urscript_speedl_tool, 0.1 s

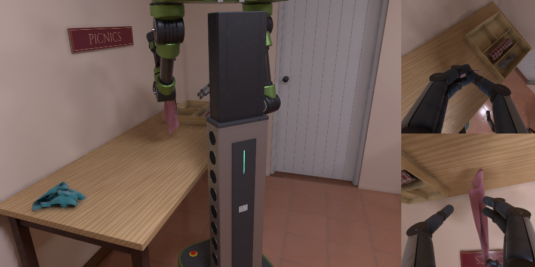R 2 416 1854, -66 67 35, -50 -4 -87, 53, tips 0 -36 146, 12 34 146, -12 34 147. L -211 231 1912, -9 83 56, 91 -15 38, 0, tips 0 5 144, 12 -4 148, -12 0 145. Base. Camera 726, -1 34 94, 100 3 0

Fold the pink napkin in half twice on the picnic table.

speedl(in_tool([0.000, 0.000, 0.000, 0.00, 0.00, 0.00]), a=5) # right
rq_move(148) # right
set_thumb([0.000, 0.000, 0.000]) # right
set_index([0.000, 0.000, 0.000]) # right
set_middle([0.000, 0.000, 0.000]) # right
speedl(in_tool([-0.002, 0.002, 0.002, 0.09, -0.25, -0.52]), a=5) # left
rq_move(255) # left
set_thumb([0.000, 0.000, 0.000]) # left
set_index([0.000, 0.000, 0.000]) # left
set_middle([0.000, 0.000, 0.000]) # left
set_base([0.000, 0.000, 0.00])
